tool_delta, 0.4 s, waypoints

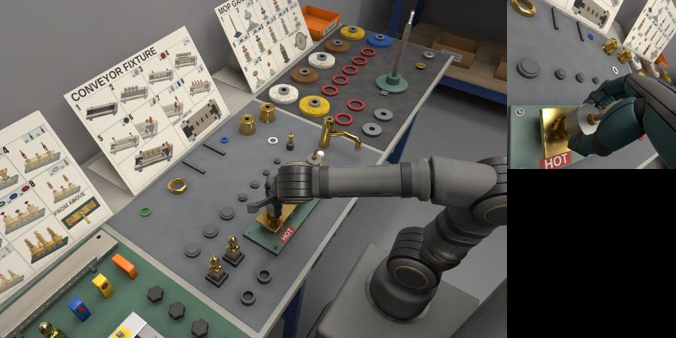R 44 684 544, 1 100 -1, -15 1 99, 39, tips 12 14 105, 21 65 105, 6 66 106. Base. Camera 779, 0 72 69, 100 1 0

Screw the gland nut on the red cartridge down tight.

R500500498499500375504t501498500i500502500m500501500 B500500500
